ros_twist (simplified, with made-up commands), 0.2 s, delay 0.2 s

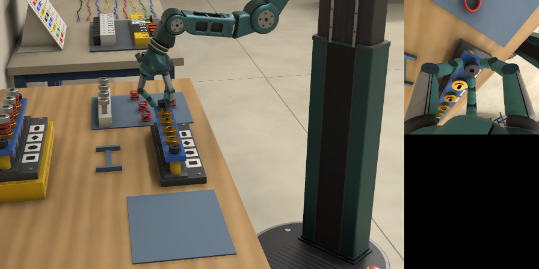R 510 -237 946, -10 7 -99, -79 60 12, 39, tips 0 -28 152, 23 14 152, -24 14 153. Base. Camera 1711 1140 1627, -65 -65 -40, -71 71 -1

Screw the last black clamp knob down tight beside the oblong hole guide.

twist: {linear: {x: 0.000, y: 0.000, z: 0.000}, angular: {x: 0.00, y: 0.00, z: -0.68}}
gripper: {position: 0.025}
thumb: {thumb_x: 0.000, thumb_y: 0.012, thumb_z: 0.000}
index: {index_x: -0.012, index_y: -0.007, index_z: 0.000}
middle: {middle_x: 0.006, middle_y: -0.003, middle_z: -0.002}
cmd_vel: {linear: {x: 0.000, y: 0.000}, angular: {z: 0.00}}
